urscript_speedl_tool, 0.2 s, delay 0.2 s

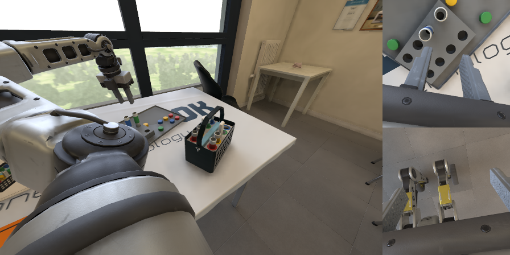R 369 144 -91, 0 100 0, 53 0 -85, 110. L -283 231 519, 4 98 20, 99 -1 -14, 38. Base. Head 58 36. Camera 1191, 0 59 81, 100 0 0

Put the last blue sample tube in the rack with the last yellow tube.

speedl(in_tool([0.000, 0.000, 0.000, 0.00, 0.00, 0.00]), a=5) # right
rq_move(0) # right
speedl(in_tool([-0.006, -0.051, 0.093, -0.04, -0.02, 0.11]), a=5) # left
rq_move(168) # left
set_base([0.000, 0.000, 0.00])
set_head([0.00, 0.00])
